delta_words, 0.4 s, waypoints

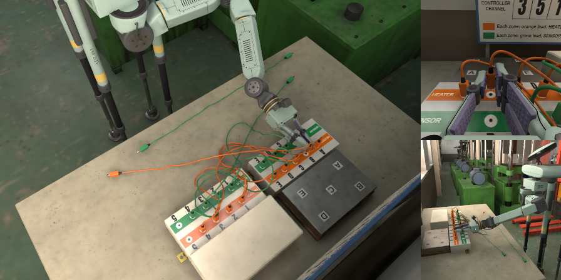R 311 904 535, 59 12 -80, -80 0 -60, 13. Base. Camera 1009, 1 86 52, 100 -1 0

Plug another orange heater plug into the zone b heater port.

R down 6 near 1 tipaway 0 close 13
